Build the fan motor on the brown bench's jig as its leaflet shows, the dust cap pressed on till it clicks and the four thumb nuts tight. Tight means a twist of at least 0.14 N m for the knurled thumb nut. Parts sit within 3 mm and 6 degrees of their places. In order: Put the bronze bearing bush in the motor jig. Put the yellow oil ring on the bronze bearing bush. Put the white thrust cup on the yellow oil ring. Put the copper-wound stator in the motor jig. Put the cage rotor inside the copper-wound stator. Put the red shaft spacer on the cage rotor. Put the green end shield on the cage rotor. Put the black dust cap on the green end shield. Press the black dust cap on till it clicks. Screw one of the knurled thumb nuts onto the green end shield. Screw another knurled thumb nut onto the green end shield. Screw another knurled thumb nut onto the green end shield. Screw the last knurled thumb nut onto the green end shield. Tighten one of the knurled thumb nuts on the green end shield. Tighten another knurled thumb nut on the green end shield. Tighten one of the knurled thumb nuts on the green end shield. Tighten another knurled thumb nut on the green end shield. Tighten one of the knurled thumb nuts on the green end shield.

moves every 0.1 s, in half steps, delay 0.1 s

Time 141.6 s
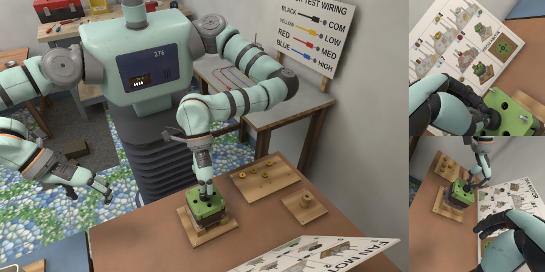C541 R432610331500600500600500492065t512501604i520578605m505579605e342573361 L494629346500600500472500596001t514467603i519453604m505454604e551590408

L503518503t499503500i500498500m500498501
L503514501t500501500i500500501m500500501
L503514501i500499501
Lt500501501
hold
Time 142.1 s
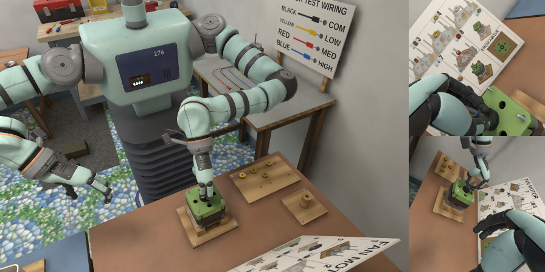C541 R432610331500600500600500492065t512501604i520578605m505579605e342573361 L494630346500600499472501596003t513470603i519455605m505454604e551591409

hold
L501496504i500499500
L502480506i500501500
L503464503t500501500i500500499
L501460504t500502500i500499500m500498500
L499474504t500502499i500497500m500497499
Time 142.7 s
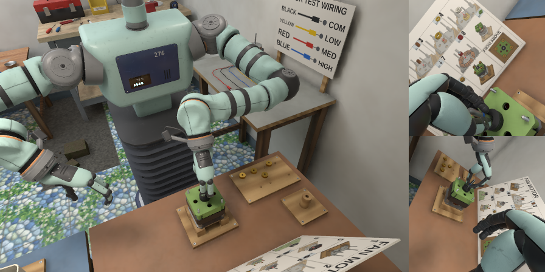C541 R432610330500600500600500492065t512501604i520578605m505579605e342573361 L494627346499600500472500596005t513471604i519454605m505453605e552589408

Lt500503499i500496500m500496499
Lt500509500i500489500m500489500
L501498502t500510501i500488501m500489501
Lm500491501
hold
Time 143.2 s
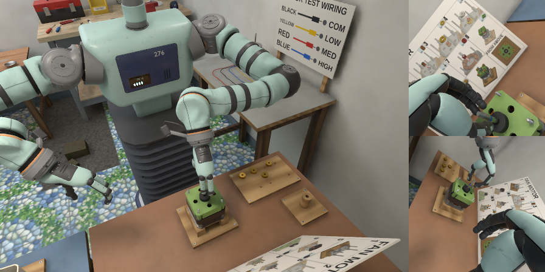C541 R432610330500600500600500492065t512501604i520578605m505579605e342573361 L494624346500600500472500596022t513478604i520444605m505443605e552587407

Li500498500
L501482504
L501460504
L516452520500496500500
L538454546500492500500
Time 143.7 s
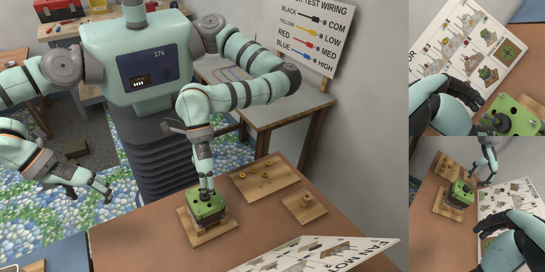C541 R432610330500600500600500492065t512501604i520578605m505579605e342573361 L494620346500600500472500596031t512482604i520439605m505439605e552584407

L554476566500488500500
L563508575500484500500
L560538572502482499500
L553560564502482499500
L548572557502484499500e528548560
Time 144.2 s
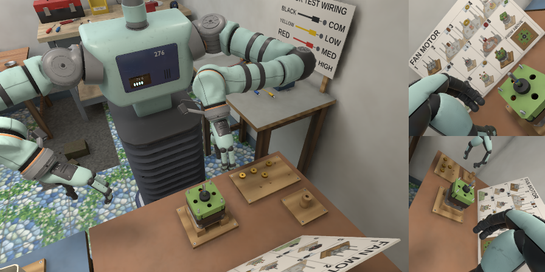C541 R432610331500600500600500492065t512501604i520578605m505579605e342573361 L508619362500600499461501592031t512482604i520439605m505439605e565580420

L543576555502484499500
L541578553500484500500
L541578553500484500500
L535564545502486499500
L527548533502490499500
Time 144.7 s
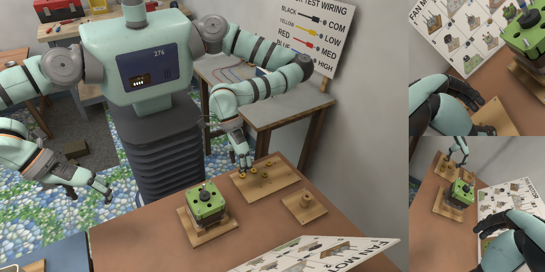C541 R432610331500600500600500492065t512501604i520578605m505579605e342573361 L520640377499600499447500585031t512483604i520439605m505439605e571592437

L514528521500494500500
L505508509
hold
hold
L499500503
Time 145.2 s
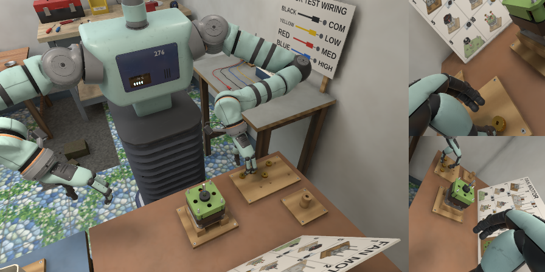C541 R432610330500600500600500492065t512501604i520578605m505579605e342573361 L524648381500600500443500582031t512483604i520439605m505439605e572595443

L501510504
L504522505
L502530506
L501534504
L501530502
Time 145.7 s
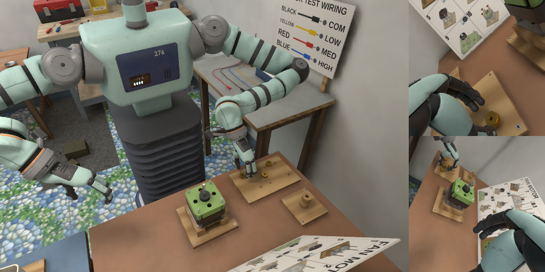C541 R432610331500600500600500492065t512501604i520578605m505579605e342573361 L524653382500600500443500582031t512483604i520439605m505439605e572598444

L499520503
L499508503
L501500502
L501498502
hold
Lt500497500i500503500m500503500
Lt500495500i500505500m500505500
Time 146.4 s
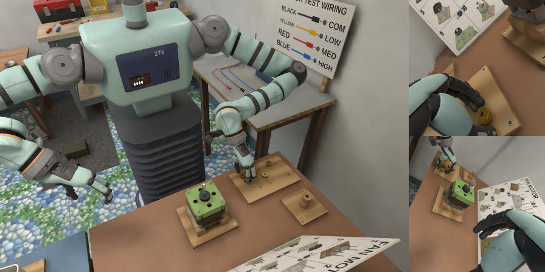C541 R432610331500600500600500492065t512501604i520578605m505579605e342573361 L524658382500600500443500582031t512483604i520439605m505439605e571601445

Lt500495500m500505500
L500496500t500496500i500505500m500505500
Lt500496500i500505500m500505500
L501498502t500496500i500505500m500505500
Lt500496500i500505500m500505500
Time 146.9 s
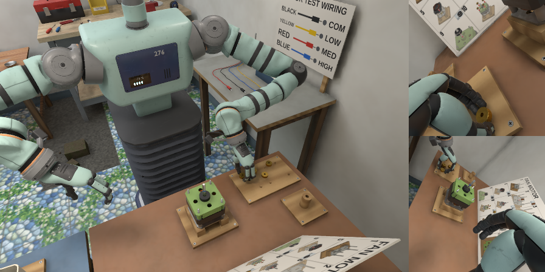C541 R432610331500600500600500492065t512501604i520578605m505579605e342573361 L524658382500600500443500582019t513477604i520446605m505446605e571601445

Lt500501500i500500499m500505500
Lt500496499i500503499m500501499
Lt501491497i500504498m500502498
hold
Lt501491498i499504499m500503499
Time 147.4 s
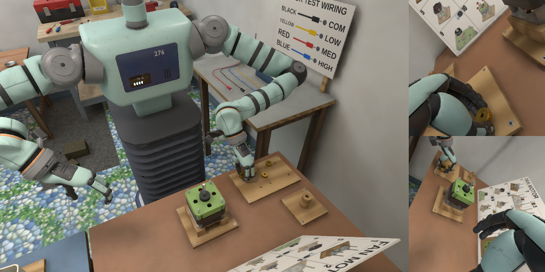C541 R432610331500600500600500492065t512501604i520578605m505579605e342573361 L524658382500600500443500582016t513476604i520448605m506449605e571601445

Lt501493498
hold
hold
L499494503
L499490503
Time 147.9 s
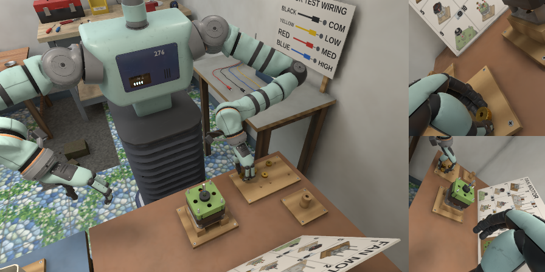C541 R432610331500600500600500492065t512501604i520578605m505579605e342573361 L524658382500600500443500582015t513475604i520448605m506448605e571601445

L501482502
L501474502
L501470502
L498470501e505480490
L498474501
